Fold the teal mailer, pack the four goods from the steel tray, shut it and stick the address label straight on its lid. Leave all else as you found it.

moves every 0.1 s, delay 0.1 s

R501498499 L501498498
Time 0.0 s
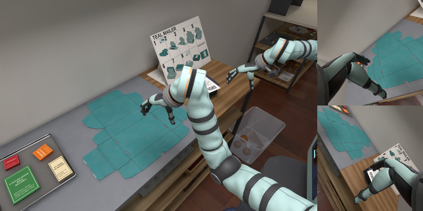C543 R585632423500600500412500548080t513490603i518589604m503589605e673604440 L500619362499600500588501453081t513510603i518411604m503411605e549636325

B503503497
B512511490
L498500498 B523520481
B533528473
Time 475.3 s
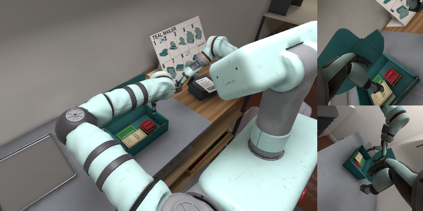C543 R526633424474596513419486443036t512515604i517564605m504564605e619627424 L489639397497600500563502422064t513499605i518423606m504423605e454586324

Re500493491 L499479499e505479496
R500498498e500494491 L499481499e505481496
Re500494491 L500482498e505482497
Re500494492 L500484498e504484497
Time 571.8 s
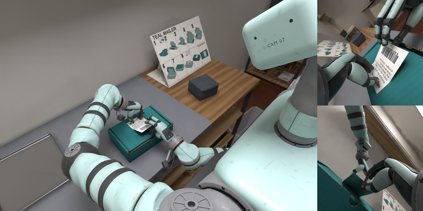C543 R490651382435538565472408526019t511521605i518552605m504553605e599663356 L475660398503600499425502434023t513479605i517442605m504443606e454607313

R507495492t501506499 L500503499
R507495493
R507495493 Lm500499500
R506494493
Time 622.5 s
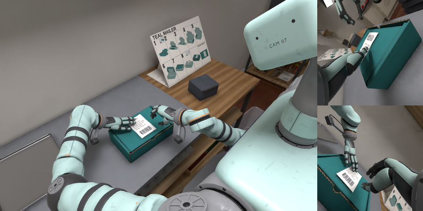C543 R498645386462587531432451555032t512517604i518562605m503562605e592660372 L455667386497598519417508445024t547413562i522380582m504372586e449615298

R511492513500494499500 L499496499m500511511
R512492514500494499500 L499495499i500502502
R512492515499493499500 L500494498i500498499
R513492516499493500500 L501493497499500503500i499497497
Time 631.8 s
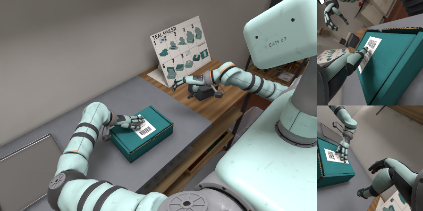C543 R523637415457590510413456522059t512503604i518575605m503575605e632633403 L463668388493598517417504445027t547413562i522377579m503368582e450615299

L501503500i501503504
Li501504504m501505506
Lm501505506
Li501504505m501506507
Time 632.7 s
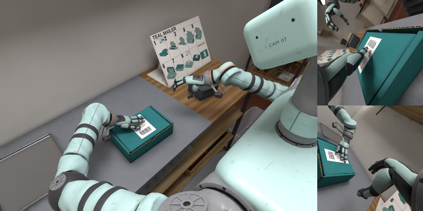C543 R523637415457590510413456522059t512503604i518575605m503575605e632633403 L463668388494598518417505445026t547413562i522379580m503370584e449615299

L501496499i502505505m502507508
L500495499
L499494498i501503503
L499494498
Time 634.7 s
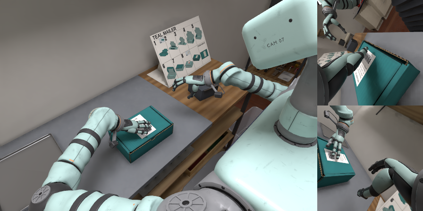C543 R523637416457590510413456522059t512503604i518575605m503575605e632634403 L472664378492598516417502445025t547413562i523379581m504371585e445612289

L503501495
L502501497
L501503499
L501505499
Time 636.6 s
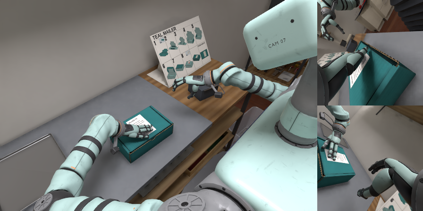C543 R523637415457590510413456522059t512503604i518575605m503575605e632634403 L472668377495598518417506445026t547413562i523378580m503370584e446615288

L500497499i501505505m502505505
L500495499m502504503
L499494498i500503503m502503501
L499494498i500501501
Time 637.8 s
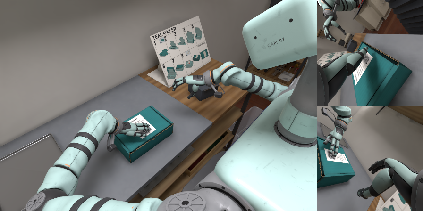C543 R523637415457590510413456522059t512503604i518575605m503575605e632634403 L469663374492598516417502445024t547413562i522380582m504372586e443611285

L493500493
L494501492
L495501493
L496502495
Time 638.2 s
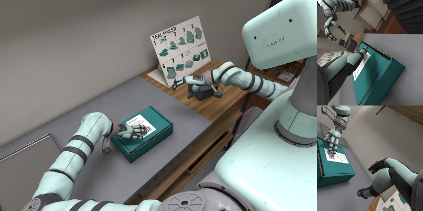C543 R523637415457590510413456522059t512503604i518575605m503575605e632634403 L466664371492598516417502445024t547413562i522380582m503372586e443611282

L497502497
L498502498
L499504498
L500505499
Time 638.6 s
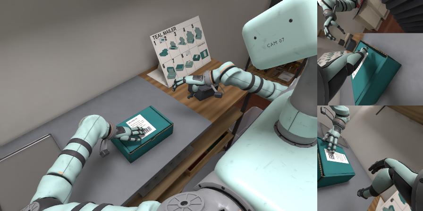C543 R523637415457590510413456522059t512503604i518575605m503575605e632634403 L465665370492598516417502445024t547413562i522380582m503372586e443612282

L501505499
L501505499
L500506499m501500501
L501506500m501500501
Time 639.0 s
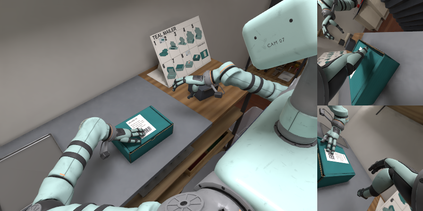C543 R523637415457590510413456522059t512503604i518575605m503575605e632634403 L465668370493598517417503445026t547413562i522379580m503370583e444614281

L501505500
Lm502504505
Li501502503m502505506
Lm502506507
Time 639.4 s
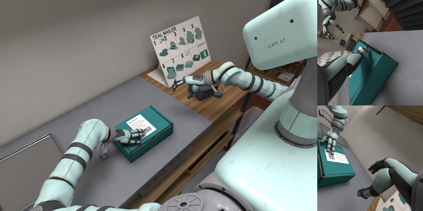C543 R523637415457590510413456522059t512503604i518575605m503575605e632634403 L465668371494598518417505445028t547413562i522377578m503368582e444614281

L501503499i501503504
Li501504505m502506507
hold
Lm502507508
Lm502507508
L501501499i502504505m502508509
L501498500
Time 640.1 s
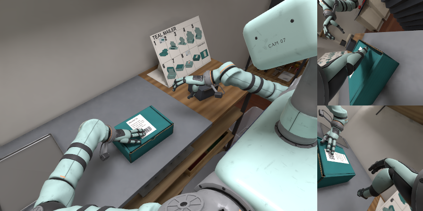C543 R523637415457590510413456522059t512503604i518575605m503575605e632634403 L465668371494598518417505445026t547413562i522378580m503369583e444614281

L501496500m503508509
L501495499i501504504m502508508
L500495498
L500494498i500501501
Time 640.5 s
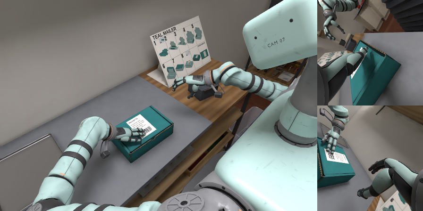C543 R523637416457590510413456522059t512503604i518575605m503575605e632634403 L465666371493598517417503445022t547413562i524382585m505374589e443613282

L500495498i499500500m500504503
L499496499i499498497m500502502
L498496501i499498497m499500500
L497495502m499498498
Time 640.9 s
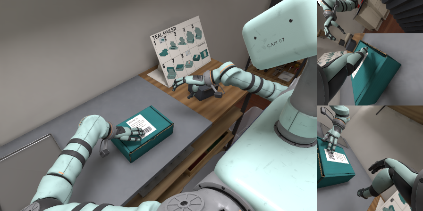C543 R523637415457590510413456522059t512503604i518575605m503575605e632634403 L465665371492598516417502445021t547413562i523381583m505377592e443612282

L496496503i500498498m499495495
L495497504m499495495
L494497505
L493496505
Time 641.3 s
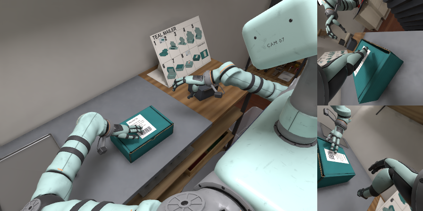C543 R523637415457590510413456522059t512503604i518575605m503575605e632634403 L462664373492598516417502445025t547413562i523379581m504372587e443611284

L493497506m500499499
L493498506
L493498506
L493498506
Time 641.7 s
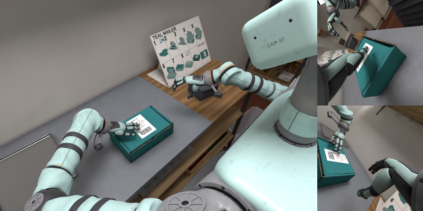C543 R523637415457590510413456522059t512503604i518575605m503575605e632634403 L459663376492598516417502445025t547413562i523379581m504371586e444611287

L493498505
L494498505
L494499506
L493499506
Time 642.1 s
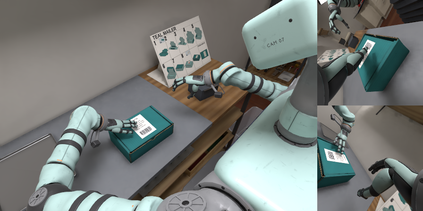C543 R523637415457590510413456522059t512503604i518575605m503575605e632634403 L456663379492598516417502445025t547413562i523379581m504371586e445611290

L493499506
L494500507
L494500506
L494499505
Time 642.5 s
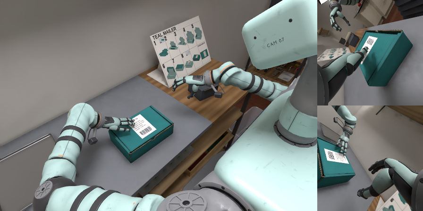C543 R523637416457590510413456522059t512503604i518575605m503575605e632634403 L453664382492598516417502445025t547413562i523379581m504371586e446611294

L496500503
L497500502
L498500501
L499501500
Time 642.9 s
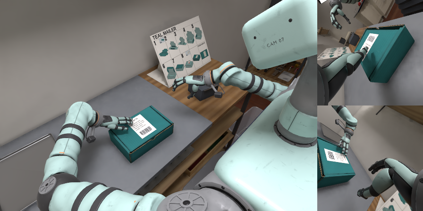C543 R523637415457590510413456522059t512503604i518575605m503575605e632634403 L451664384492598516417502445025t547413562i523379581m504371586e447611296

L500503499
L501504498
L501504498
L500505499
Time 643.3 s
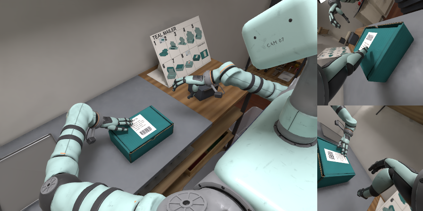C543 R523637415457590510413456522059t512503604i518575605m503575605e632634403 L451666384492598516417502445025t547413562i523379581m503371585e447613296

L500506499
L500507499
L500506499i500502502m501503503
Lm501503504
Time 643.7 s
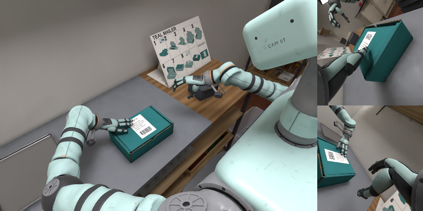C543 R523637415457590511413456522059t512503604i518575605m503575605e632634403 L451668383494598517417505445028t547413562i522377578m503368582e448614296

hold
Li500504505
Lm502505506
Li500504506m502506507
Li500503505m502506507
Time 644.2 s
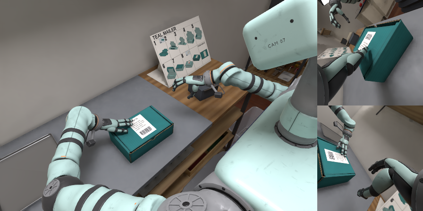C543 R523637415457590510413456522059t512503604i518575605m503575605e632634403 L451668384494598518417505445027t547413562i522377579m503369582e448614296

Li500504505m502506508
L500503499m502507508
L501497500i501504505
L501490500m502507507
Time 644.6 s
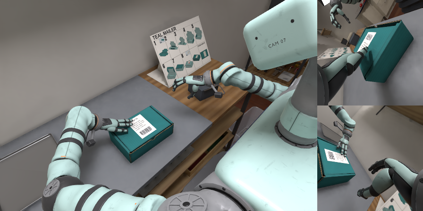C543 R523637415457590510413456522059t512503604i518575605m503575605e632634403 L451667384495598518417505445025t547413562i522380582m503371586e448614296

L500485498498499502500e495487500
L499481495498498499500i500500499
L499478490498497497500i500497496m500498498
L499479486498497496500m499496496
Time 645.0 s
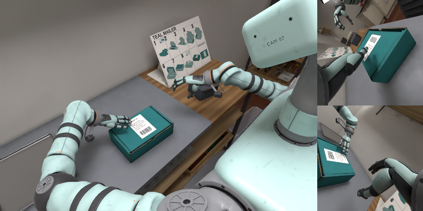C543 R523637416457590510413456522059t512503604i518575605m503575605e632633403 L451660382495599515418505442021t547413562i523382585m505376590e445609294

L497480483498497495500i500497496m499496496
L495481482498496495500m499497497
L494482483499496496500
L494483483499496497500
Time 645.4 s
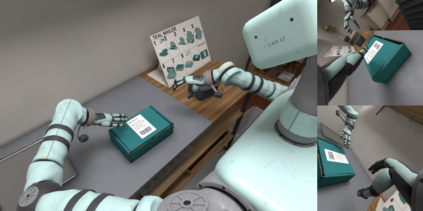C543 R523637415457590510413456522059t512503604i518575605m503575605e632633403 L449652375501599513422509438024t547413562i523381584m504371586e442605286

L493484480498496497500
L491485478498496497500
L490486478498496497500
L490487479498496497500
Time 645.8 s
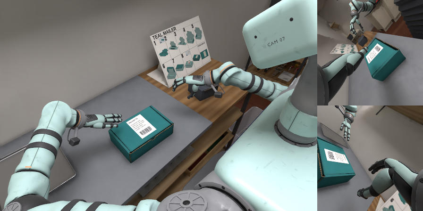C543 R523637415457590510413456522059t512503604i518575605m503575605e632633403 L445646366504599511427510433024t547413562i523381584m504371585e439601277

L490488480499496497500
L490489480499496497500
L490489481499496498500
L490489482499497499500
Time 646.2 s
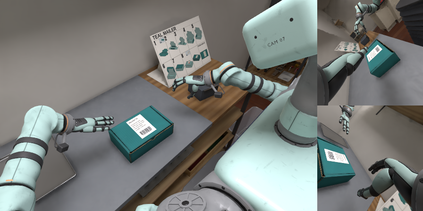C543 R523637415457590510413456522059t512503604i518575605m503575605e632633403 L441641357507599510432512428024t547413562i523381584m504371585e438598269

L491491483499497499500e499490487
L491492483499497499500
L491492484
L492494487499498500500
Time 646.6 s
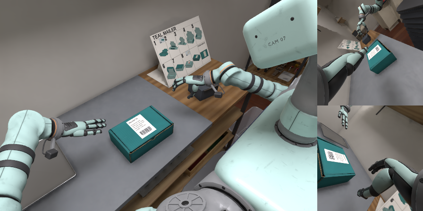C543 R523637415457590510413456522059t512503604i518575605m503575605e632633403 L437638350508599509435512425024t547413562i523381584m504371585e438594262

L496496492
L499498497
hold
hold
